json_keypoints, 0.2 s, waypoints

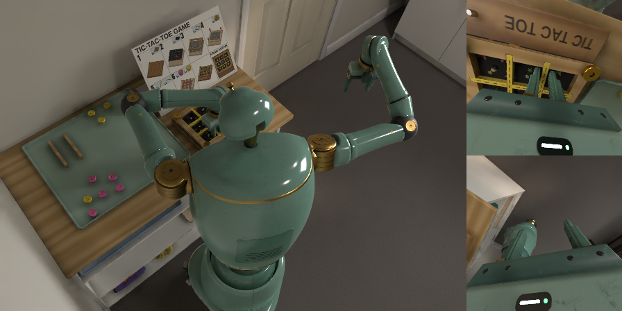R 405 -510 204, 0 0 -100, -17 -99 0, 75. L 417 36 45, 0 0 -100, -49 87 0, 18. Base. Camera -499 257 1386, 50 -17 -85, -23 -97 5
{"right": {"points": [404.3, -509.5, 323.6, 412.9, -462.6, 203.6, 396.7, -556.5, 203.6]}, "left": {"points": [417.4, 35.8, 164.8, 407.9, 52.8, 44.9, 426.6, 19.7, 44.8]}, "base": [0.0, 0.0, 0.000]}

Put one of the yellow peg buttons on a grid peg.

{"right": {"points": [404.3, -509.4, 323.6, 412.9, -462.5, 203.6, 396.8, -556.3, 203.6]}, "left": {"points": [416.8, 35.3, 171.3, 407.3, 52.3, 51.4, 426.0, 19.2, 51.3]}, "base": [0.0, 0.2, 0.000]}
